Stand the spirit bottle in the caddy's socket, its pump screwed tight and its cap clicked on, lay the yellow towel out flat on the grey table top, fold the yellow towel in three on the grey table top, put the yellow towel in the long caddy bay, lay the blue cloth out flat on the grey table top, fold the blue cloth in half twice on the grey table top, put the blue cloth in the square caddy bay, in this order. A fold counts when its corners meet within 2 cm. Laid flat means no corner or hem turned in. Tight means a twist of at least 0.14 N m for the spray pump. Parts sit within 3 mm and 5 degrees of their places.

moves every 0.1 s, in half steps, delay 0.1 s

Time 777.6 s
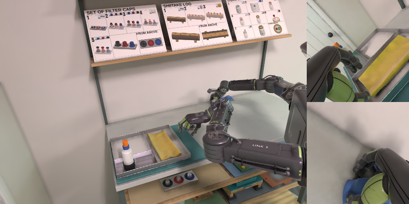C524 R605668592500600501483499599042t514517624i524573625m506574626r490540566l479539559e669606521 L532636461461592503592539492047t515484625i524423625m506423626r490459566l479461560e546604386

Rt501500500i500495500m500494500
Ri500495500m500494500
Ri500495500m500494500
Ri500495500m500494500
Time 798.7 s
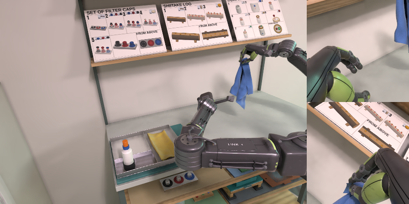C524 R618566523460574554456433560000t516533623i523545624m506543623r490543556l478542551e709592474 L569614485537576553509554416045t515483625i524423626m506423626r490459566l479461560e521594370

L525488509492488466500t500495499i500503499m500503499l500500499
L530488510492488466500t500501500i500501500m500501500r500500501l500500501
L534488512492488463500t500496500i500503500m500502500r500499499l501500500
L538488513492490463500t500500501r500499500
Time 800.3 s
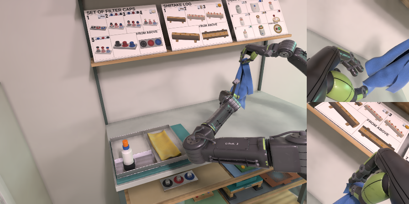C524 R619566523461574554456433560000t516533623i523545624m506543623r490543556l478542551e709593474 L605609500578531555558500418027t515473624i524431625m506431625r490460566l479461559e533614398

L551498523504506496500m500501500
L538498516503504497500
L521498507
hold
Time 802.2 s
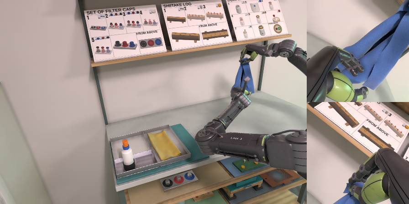C524 R619565523460574554456433560000t516533623i523545624m506543623r490543556l478542551e710592474 L626610511582526551553500415029t515475624i524432625m506432625r490460566l479461559e547619414

L530500508
L525500506e518498516
L520500503
hold
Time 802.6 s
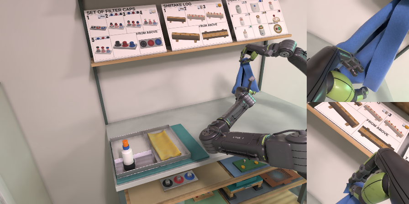C524 R619565523460574554456433560000t516533623i523545624m506543623r490543556l478542551e710592474 L632610513582526551553500415029t515475624i524432625m506432625r490460566l479461559e552620418

L503498497
hold
hold
hold
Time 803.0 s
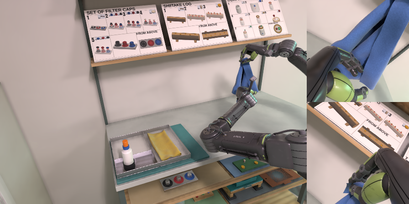C524 R619565523460574554456433560000t516533623i523545624m506543623r490543556l478542551e710592474 L633610514582526551553500415029t515475624i524432625m506432625r490460566l479461559e553620419

hold
L501496496
hold
hold
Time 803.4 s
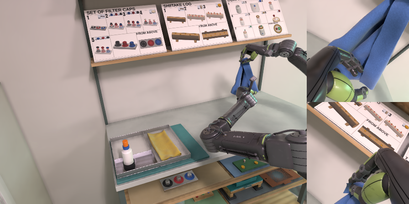C524 R619565523460574554456433560000t516533623i523545624m506543623r490543556l478542551e710592474 L633610513582526551553500415029t515475624i524432625m506432625r490460566l479461559e553620419

hold
hold
hold
hold
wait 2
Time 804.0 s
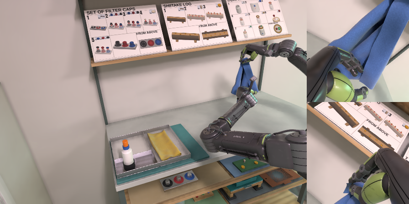C524 R619565523460574554456433560000t516533623i523545624m506543623r490543556l478542551e710592474 L633610513582526551553500415029t515475624i524432625m506432625r490460566l479461559e553620419

hold
hold
L508496500
L516496502
L520496503
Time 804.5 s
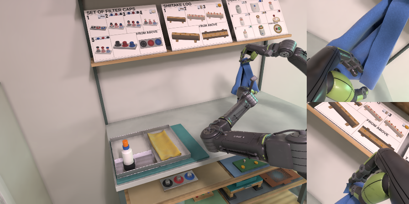C524 R619565523460574554456433560000t516533623i523545624m506543623r490543556l478542551e710592474 L634610514582526551553500415029t515475624i524432625m506432625r490460566l479461559e553620419

L518498502
L520498497
L518496496
L511494497
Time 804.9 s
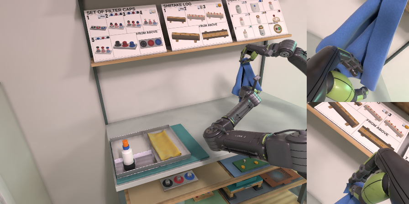C524 R619565523460574554456433560000t516533623i523545624m506543623r490543556l478542551e710592474 L639610514582526551553500415029t515475624i524432625m506432625r490460566l479461559e557621421

hold
hold
hold
L500498497
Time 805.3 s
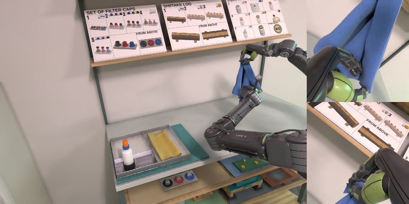C524 R619565523460574554456433560000t516533623i523545624m506543623r490543556l478542551e710592474 L640609514582526551553500415029t515475624i524432625m506432625r490460566l479461559e558621422

hold
hold
hold
hold
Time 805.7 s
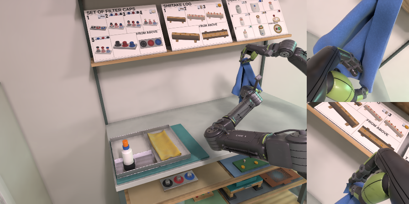C524 R619565523460574554456433560000t516533623i523545624m506543623r490543556l478542551e710592474 L640610514582526551553500415029t515475624i524432625m506432625r490460566l479461559e558621422

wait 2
L493498496
L489498494t500501500i500499500m500499500
L482500493
L479498493
L476498493e480492488
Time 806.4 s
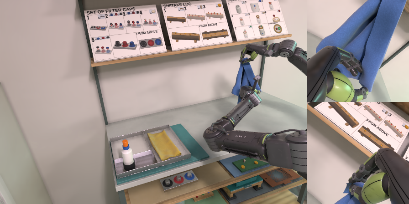C524 R619565523460574554456433560000t516533623i523545624m506543623r490543556l478542551e710592474 L637610514582526551553500415030t515476624i524431625m506431625r490460566l479461559e556621421

L475498491t500503500i500497500m500497500
L473498492
L473500495t500506500i500494500m500494500
L475498500t500507500i500493500m500493500
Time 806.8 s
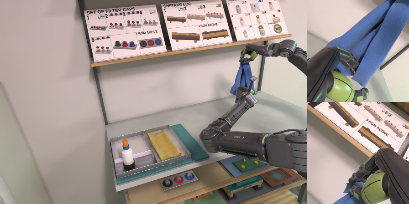C524 R619565523460574554456433560000t516533623i523545624m506543623r490543556l478542551e710592474 L632610513582526551553500415035t515478624i524429625m506428625r490460566l479461559e552620418

L477496505i500495500m500495500
L486496511t500507500i500493500m500493500
L494498517
L501498516t501506500i500494500m500494500
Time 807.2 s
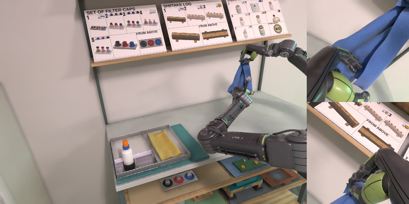C524 R619565523460574554456433560000t516533623i523545624m506543623r490543556l478542551e710592474 L627610514582526551553500415049t514485624i524421625m506421625r490460566l479461559e550619416

L501498513m500497500
hold
L500498500t500501500
hold
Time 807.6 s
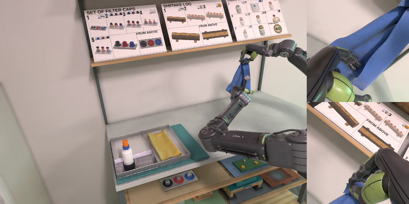C524 R619565523460574554456433560000t516533623i523545624m506543623r490543556l478542551e710592474 L627610517582526551553500415060t515491624i524416625m506416625r490460566l479461559e551618418

hold
hold
hold
hold
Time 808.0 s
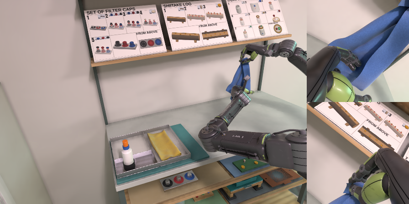C524 R619565523460574554456433560000t516533623i523545624m506543623r490543556l478542551e710592474 L627610517582526551553500415061t515491624i524416625m506416625r490460566l479461559e551618418

hold
hold
hold
hold
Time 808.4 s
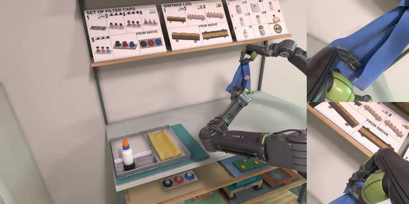C524 R619565523460574554456433560000t516533623i523545624m506543623r490543556l478542551e710592474 L627610517582526551553500415061t515491624i524416625m506416625r490460566l479461559e551618418

hold
hold
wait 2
Lt500495500i500505500m500504500
L503498497t500492500i500504500
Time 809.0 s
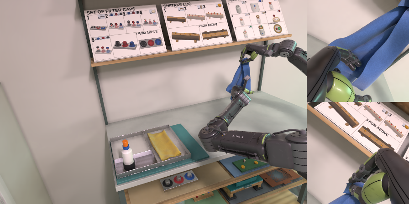C524 R619565523460574554456433560000t516533623i523545624m506543623r490543556l478542551e710592474 L627610517582526551553500415061t515491624i524416625m506416625r490460566l479461559e551618418

Lt500496500i500504500m500504500
L506498497t500489500i500510500m500510500
L506498497t500489500i500512500m500512500
L504498496t500490500i500512500m500512500
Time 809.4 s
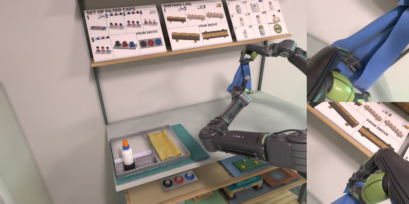C524 R619565523460574554456433560000t516533623i523545624m506543623r490543556l478542551e710592474 L628610517582526551553500415047t515484624i524422625m506422625r490460566l479461559e551618418

L503498494t500490500i500512500m500512500
L503498494t500491500i500504500m500505500
Lt500496500i500505500m500505500
Lt500498500i500501500m500501500
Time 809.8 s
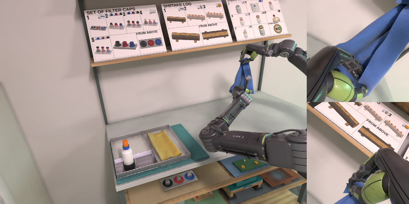C524 R619565523460574554456433560000t516533623i523545624m506543623r490543556l478542551e710592474 L629610517582526551553500415019t515470625i524437625m506437626r490460566l479461559e552619418

Lt501488496i499508498m499508497r500500499l500500499
Lt502476491i498513496m499513495r500500497l500500497
Lm499512495
Lt501490496i499506498m500506498r500500497l501500497
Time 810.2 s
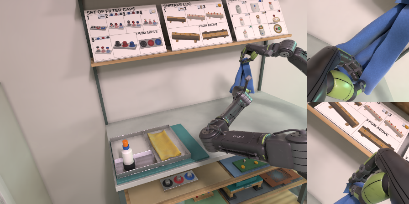C524 R619565523460574554456433560000t516533623i523545624m506543623r490543556l478542551e710592474 L629610517582526551553500415000t516458621i523444624m506445623r490460565l479461558e552619418

Lt502480490i498512495m500509495r500500497
Lt503478489i498514495m500511495l501499498
Lt503477489r500500497l500500498
Lt504478489i497514494m499510495l500500498
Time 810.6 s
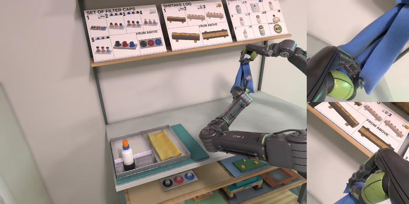C524 R619565523460574554456433560000t516533623i523545624m506543623r490543556l478542551e710592474 L629610517582526551553500415000t515455620i523445624m507448622r490460561l480461555e552619418

L501496499t504477488i496515494m498511495r500499497l500500498
hold
Lt503476488i497517493m496512494l500499499
Lt504475487r499499499
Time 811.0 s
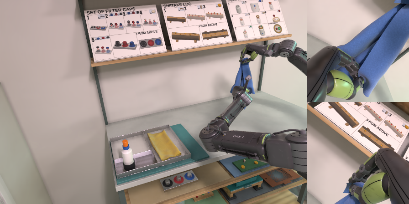C524 R619565523460574554456433560000t516533623i523545624m506543623r490543556l478542551e710592474 L629610517582526551553500415000t516455621i522445625m508449623r490459558l479460552e552619418

Li498518492m496512493l500499499
Lm496513493r500499499l500499499
Lr500499499
Lt502475487i492512495
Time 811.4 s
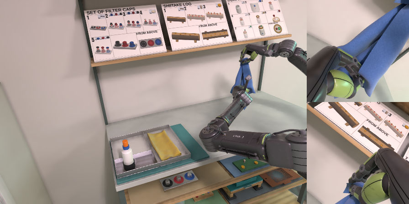C524 R619565523460574554456433560000t516533623i523545624m506543623r490543556l478542551e710592474 L629610517582526551553500415000t517454621i528450624m508450623r490459557l479459551e552619418

Lm497513493r500499499l500499500
Li494513494
Lt504475486i496516492m498514492
hold
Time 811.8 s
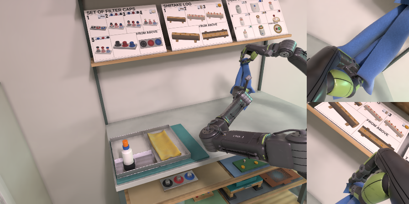C524 R619565523460574554456433560000t516533623i523545624m506543623r490543556l478542551e710592474 L629610517582526551553500415000t515453621i524448625m505451623r490457556l478458551e552619418

Li492513494
Lt504483490m500504498
Li494513494
Lt506483490i498516492m500502500
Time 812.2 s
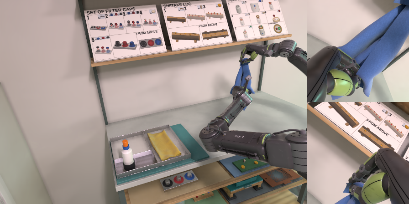C524 R619566523460574554456433560000t516533623i523545624m506543623r490543556l478542551e710592474 L629610517582526551553500415000t513446618i521448625m505461617r490457556l478458551e552619418

hold
Li497515493
hold
hold
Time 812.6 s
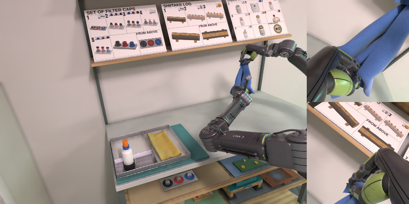C524 R619566523460574554456433560000t516533623i523545624m506543623r490543556l478542551e710592474 L629610517582526551553500415000t514445618i523449624m505461618r490457556l478458551e552619418

L499498499i500517492
R500498497 L499500499
hold
hold
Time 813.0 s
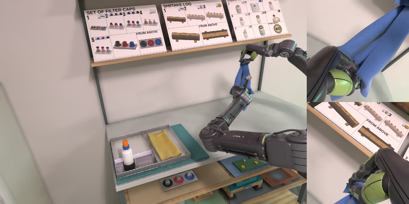C524 R619566523460574554457433560000t516533623i523545624m506542623r490543556l478542551e710592474 L629610517582526551553500415000t513445618i522448625m505461617r490457556l478458551e552619418

hold
hold
hold
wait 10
R511500500500498500500 L492492494499496504500
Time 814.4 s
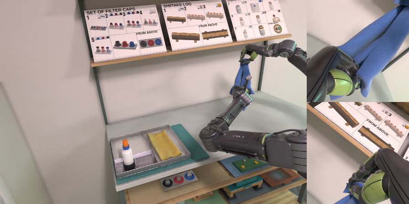C524 R619566523460574554456433560000t516533623i523545624m506543623r490543556l478542551e710592474 L629610517582526551553500415000t513445618i522448625m505461617r490457556l478458551e552619418

R524504502499496499500 L482484490496492507500
R538508505499494499500 L473476484491490511500
R547510505499492499500 L469470480488488514500
R548512506497490497500 L466466480487484518500
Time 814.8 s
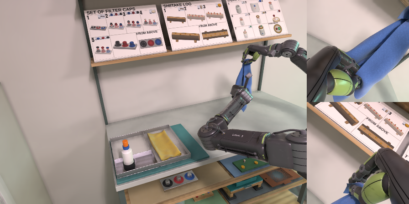C524 R623567524460575553455434559000t516533623i523545624m506543623r490543556l478542551e714594473 L625607515578532554557500418000t513445618i522448625m505461617r490457556l478458551e550615418

R545514506497488497500 L465466481488484520500
R532516505497490500500 L471468484495494518500
R518518502496492501500 L476472490503508520500e479466487
R508516500496494501500 L478474491508518520500
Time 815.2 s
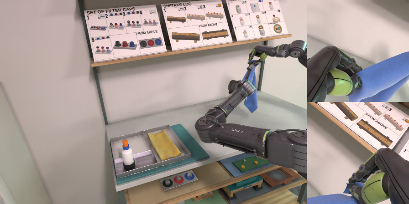C524 R633570525456576548450435557000t516533623i523545624m506543623r490543556l478542551e723597471 L618601512567546558564503424000t514445618i522448625m505461617r490457556l478458551e546606418

R507514499496494501500 L476476493512522519500
R510516499496496501500 L480480491515526519500
R510514499497496503500 L483478491515526519500
R509516497497494503500 L485478493515526519500
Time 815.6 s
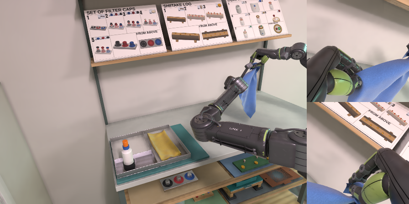C524 R635574526454577544448436557000t516533623i523545624m506543623r490543556l478542551e727599470 L613597510569551552550518415000t514445618i522448625m505461618r490457556l478458551e541601413

R506516497496494501500 L485478493515526519500
R506516497494496503500 L487480493512526519500
R506516497496496504500 L487478496512526519500
R507514496497494503500e506510497 L487478496515526519500e492460489
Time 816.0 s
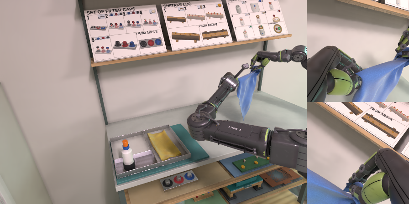C524 R636578525451577539447437557000t516533623i523545624m506543623r490543556l478542551e729602469 L610593509571556544530533410000t514444618i522448625m505461618r490457556l478458551e537596409

R507516496496494501500 L486478494515526519500t505485491
R507518496496496501500t503530487 L486478494515524519500
R507518499497496503500 L487476496515524519500
R507522499497496503500 L487476496514526520500
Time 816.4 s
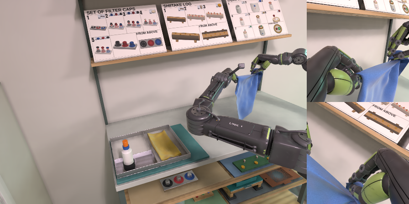C524 R636582525447577535446438557000t516534623i523546624m506542623r490543556l478542551e731605468 L608589508570561536507545411000t514444618i522448625m505461618r490457556l478458551e535589407

R507522499496496501500 L486476494514524520500
R507524499493492501500 L486474491514508520500
R503524497491490503500 L489472489514492520500
R499526496490488504500 L492472489512482521500
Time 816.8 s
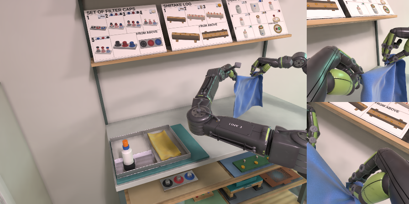C524 R637587524444577529445438557000t517534623i524546624m506542623r490543556l478542551e733608467 L606585508565568534488553416000t514444618i522447625m505461618r490457556l478458551e537590408

R494528494489488505500 L492472491511478523500e496444482
R490532493487488504500e497514497 L493470493511476523500
R489536491487488504500 L493470493512474521500
R487534493489488505500 L493470493512476521500
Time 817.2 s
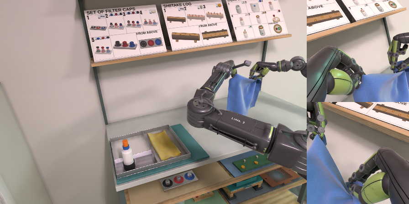C524 R634593522438577518443441557000t517534623i524547625m506543623r490543556l478542551e733611466 L604581507547574548490558419000t514444618i523446626m505461618r490457556l478458551e536579405

R489536494489490503500 L490474493511478520500
R490528496493492501500 L489472494511482514500
R493524496494494500500 L490474493508486509500
R500520497 L492476494506492506500
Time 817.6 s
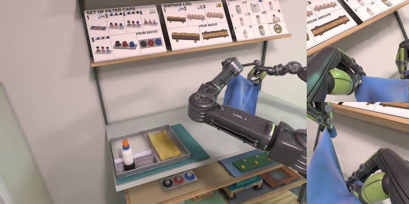C524 R631598520433574507442442557000t518536623i524549625m506542623r490543556l478542551e731615466 L603578507529576559493563423000t514443617i523445626m505460618r490457556l478458551e537575405

hold
L490482496
hold
hold
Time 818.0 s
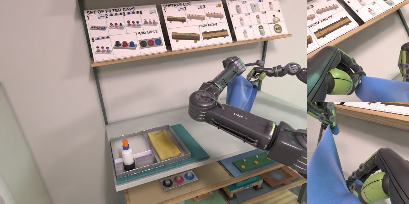C524 R630599519433574505442443558000t519536623i525549625m506542623r490543556l478542551e731615466 L604577507525576561493564423000t514443617i523445626m505460618r490457556l478458551e537574406

hold
hold
hold
hold
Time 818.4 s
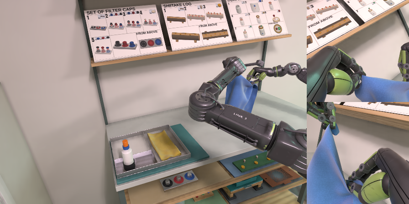C524 R630599519433574505442443558000t519536623i525549625m506542623r490543556l478542551e731615466 L603577507525576561493564423000t514443617i523445626m505460618r490457556l478458551e537574406

hold
hold
hold
R499508499t500525489i494483492m499491494l500500501
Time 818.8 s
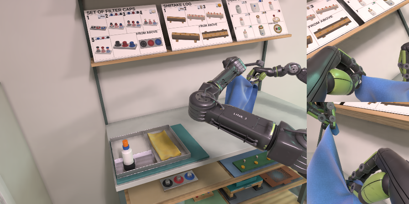C524 R630599519433574505442443558000t519536623i525549625m506542623r490543556l478542551e731615466 L603577507525576561493564423000t514443617i523445626m505460618r490457556l478458551e537574406

R492504497t499516494i497494497m500500498r500500503l501498502
R490498496500500497500t497498500i500510500m501516502r500498508l501497505
R494492494500500500500t496498502i500507500r500498506l501498507
R506488494497496503500t494481502i500520499m500527502r500499503
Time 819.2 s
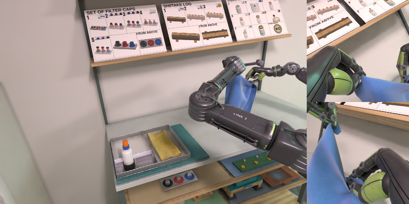C524 R628598519433574505441443558000t520540622i525555626m506546623r490542559l478540553e729615467 L603576507525575561493564424000t514443617i523445626m505460618r490457556l478458551e537574405

R517486495493492504500t494472501i498523497m499529500r500500502l500500503
R528488498489490505500t496474500i499516499m499521500l500500502
R535490499487490507500t500491500i499505500m500506500r500500502
R538492499487488507500t501502500m501498501r500500502
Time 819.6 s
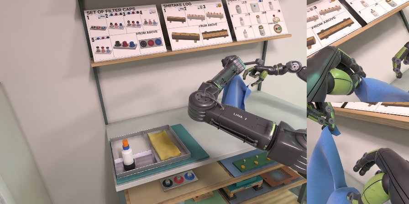C524 R631596518431572498440445558048t514515624i523578624m506579624r490541564l478539559e730615466 L602575507525575562494565424000t514443617i523446626m505460618r490457556l478458551e537574405

R538494499484490507500i500498500
R527498496483498508500m500498500
R517500495482508507500m500499500
R511500492480516508500
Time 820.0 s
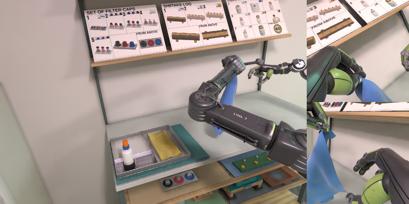C524 R639595518427567486440448561045t515517624i523576625m506577625r490541566l478539560e733616465 L602575507525575561494565424000t514443617i523446626m505460618r490457556l478458551e537574405

R511504492480520508500r500499500
R510506490480522508500t501505500i500498500m500498500l500500499
R509506492480522508500t500500501i500501500m499500500l501500500e530498485
R507510493480522508500t500504500i500498500m500497500l501500499
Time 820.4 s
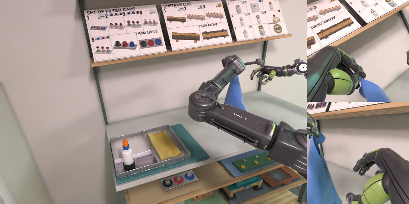C524 R641596517422561487453455576043t515518624i523576625m506576625r490540566l478539560e739617461 L602575507525575561494564424000t514443617i523446626m505460618r490457556l478458551e537574405

R507510493481520510500t500499500i501500500m500501500l500500501
R507512493481520510500m501500500
R506516492479522510500m500501500
R506516492479522510500
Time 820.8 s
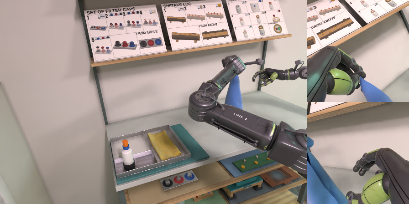C524 R643598516416553492469464588041t515519624i524575625m506576625r490540566l479539560e745617458 L602575507525575561494564424000t514443617i523446626m505460618r490457556l478458551e537574405

R506518492480522508500
R504518493480522508500
R504522493480520508500
R503524494479520510500
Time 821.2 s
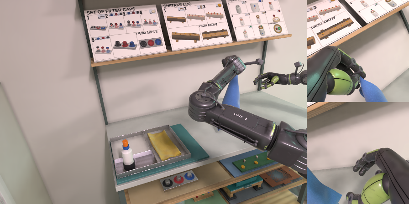C524 R644602515412547498486477596042t515518624i524575625m506576625r490540566l478539560e748620455 L602575507525575561494564424000t514443617i523446626m505460618r490457556l478458551e537574405

R501524496479522510500
R501524496482520507500
R500522494484518507500
R499518496487514507500e494514497
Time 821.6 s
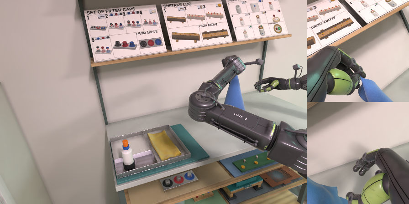C524 R644608515409541505502492600042t515518624i524575625m506576625r490540566l478539560e747625453 L602575507525575561494564424000t514443617i523446626m505460618r490457556l478458551e537574405

R499514499490510504500
hold
R499500496497502500500
hold
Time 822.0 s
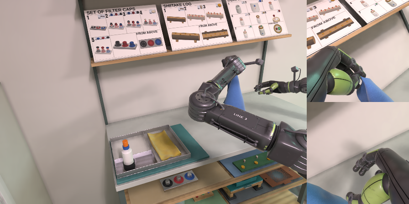C524 R644611515408539510510499599042t515518624i524575625m506576625r490540566l478539560e746627452 L602575507525575561494564424000t514443617i523446626m505460618r490457556l478458551e537574405

hold
hold
hold
hold
